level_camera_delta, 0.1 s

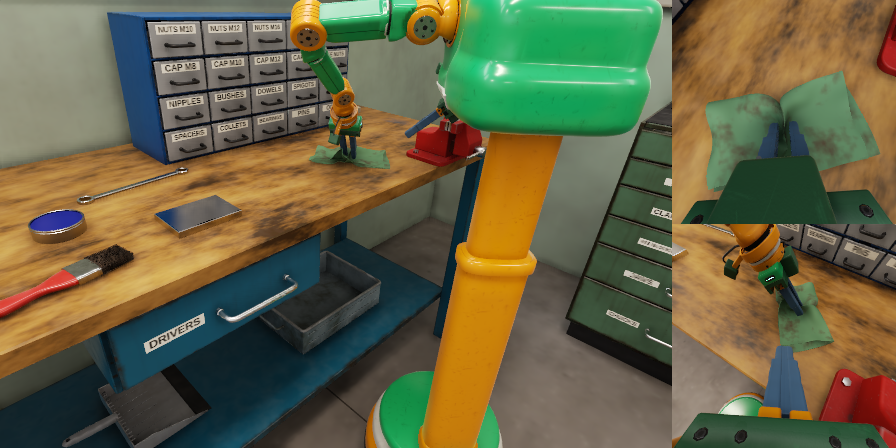R 204 305 1068, -70 68 22, 29 -1 96, 0. L 54 397 1149, 14 84 52, 97 -1 -25, 14. Camera 1293, 2 48 88, 100 -4 0

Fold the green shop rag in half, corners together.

R500500501500500500501 L501502500499500500499
